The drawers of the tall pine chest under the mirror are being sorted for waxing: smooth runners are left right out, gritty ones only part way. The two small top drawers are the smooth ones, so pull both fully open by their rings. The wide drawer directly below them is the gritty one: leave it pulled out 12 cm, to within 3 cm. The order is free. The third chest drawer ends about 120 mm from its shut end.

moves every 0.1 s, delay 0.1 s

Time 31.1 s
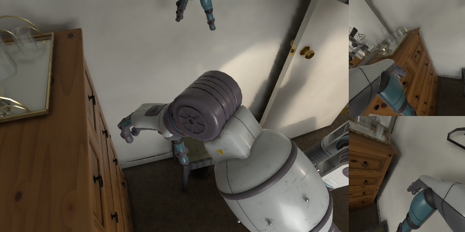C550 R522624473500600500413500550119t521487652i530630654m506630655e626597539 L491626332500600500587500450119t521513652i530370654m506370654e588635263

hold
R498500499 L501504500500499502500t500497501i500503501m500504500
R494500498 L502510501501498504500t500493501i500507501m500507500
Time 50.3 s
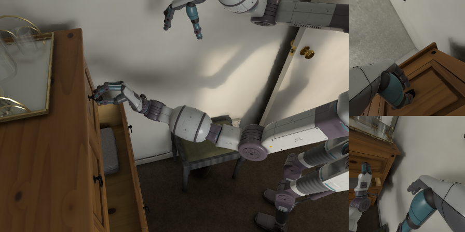C550 R510631470500600500413500550119t521486652i530630654m506630655e605639522 L427677425404495473495600499019t521463653i529424654m506424654e583710392

Lt500495500i500504500m500504500
Lt500495500i500505500m500504500
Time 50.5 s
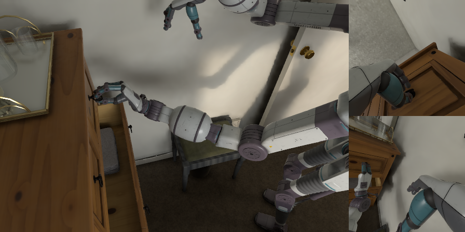C550 R510631470500600500413500550119t521486652i530630654m506630655e605639522 L427677425404495473495600499014t522461653i529426654m506426654e583710392

Lt500495500i500505500m500504500
Lt500495500i500505500m500505500
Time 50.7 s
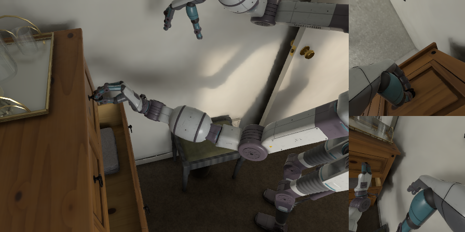C550 R510631470500600500413500550119t521486652i530630654m506630655e605639522 L427677425404495473495600499008t522458653i529429655m506429654e583710392

Lt500495500i500505500m500505500
Lt500495500m500504500
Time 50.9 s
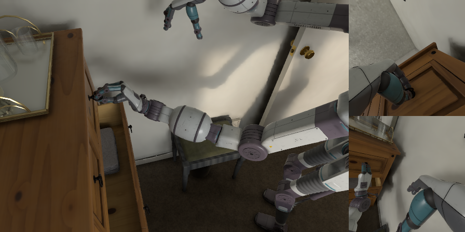C550 R510631470500600500413500550119t521486652i530630654m506630655e605639522 L427677425404495473495600499003t522455653i529432655m506431654e583710392

Lt500497500m499500500
Lt500492497i500505498m500503498
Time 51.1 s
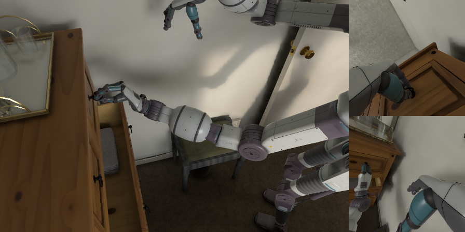C550 R510631470500600500413500550119t521486652i530630654m506630655e605639522 L427677425404495473495600498000t522453654i529435655m506433655e583710392

Lt502482493i500512495m500507496
Lt503473488i499518492m501510495
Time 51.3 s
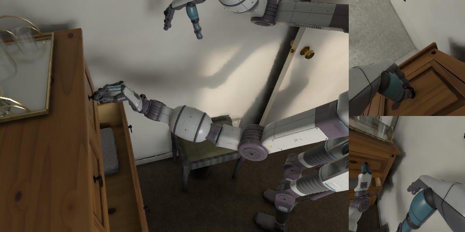C550 R510631470500600500413500550119t521486652i530630654m506630655e605639522 L427677425404495473495600498000t522451653i529435655m505433655e583710391

Li499517492
L501501500t504475489i500518492m501510495
